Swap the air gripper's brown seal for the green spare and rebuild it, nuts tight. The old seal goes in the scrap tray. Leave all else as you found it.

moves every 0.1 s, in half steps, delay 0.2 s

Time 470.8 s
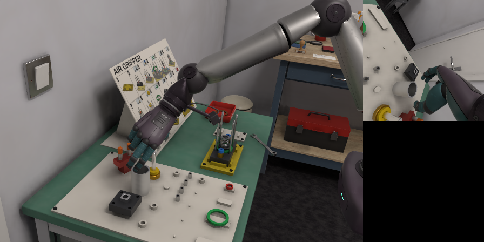C527 R483624428455588516467500406060t515510624i524584626m506584625r490540566l478539560e590536455

R506538503
R506542503
R506538503500502500500
R504532501
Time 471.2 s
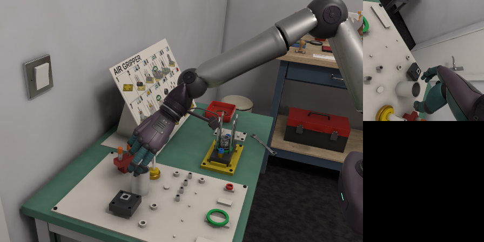C527 R483629428455588516467500406060t515510624i524584626m506584625r490540566l478539560e589538457

R502520500
hold
hold
hold
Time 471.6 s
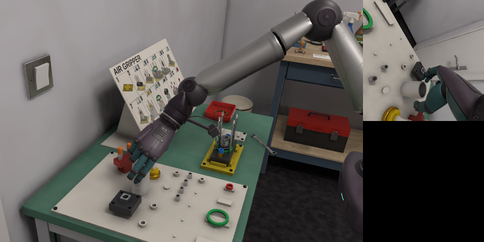C527 R484633428455588516466500406060t515510624i524584626m506584625r490540566l478539560e587539458

hold
Rt500505500i500496500m500495500
hold
Ri500495500m500495500
Rt500504500i500495500m500495500
